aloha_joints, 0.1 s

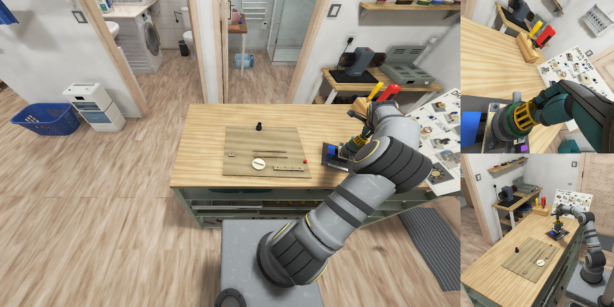R joints 52 39 17 72 -38 40 42, 485 -412 163, -1 -2 -100, 47 -88 1, 0, tips 11 38 103, 20 47 106, 5 48 106. Torso joints 591. Base. Head 0 53. Camera 9 161 675, 61 0 -80, 0 -100 0
[0.914, 0.677, 0.303, 1.250, -0.664, 0.701, 0.742, 0.00, 0.011, 0.038, 0.103, 0.020, 0.047, 0.106, 0.005, 0.048, 0.106, 0.591, 0.000, 0.000, 0.000, -0.001, 0.924]

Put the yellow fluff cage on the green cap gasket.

[0.902, 0.701, 0.287, 1.269, -0.681, 0.676, 0.765, 0.00, 0.013, 0.044, 0.100, 0.018, 0.039, 0.103, 0.005, 0.041, 0.102, 0.590, 0.000, 0.000, 0.000, 0.001, 0.924]
